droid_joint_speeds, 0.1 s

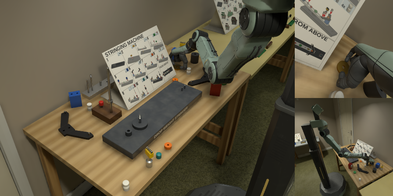R joints 40 29 69 22 -68 -38, 641 -364 5, 0 0 -100, 100 -9 0, 26, tips 22 25 129, 22 87 130, 8 54 76, -14 51 67. Torso joints 605. Base. Camera -241 887 895, 54 -60 -59, -74 -67 1

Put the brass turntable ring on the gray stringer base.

[0.00, 0.00, -0.02, 0.00, 0.02, -0.01, 0.90, 0.000, 0.000, 0.000, 0.000, 0.000, 0.000, 0.000, 0.000, 0.000, 0.000, 0.000, 0.000, 0.000, 0.000, 0.000, 0.00]
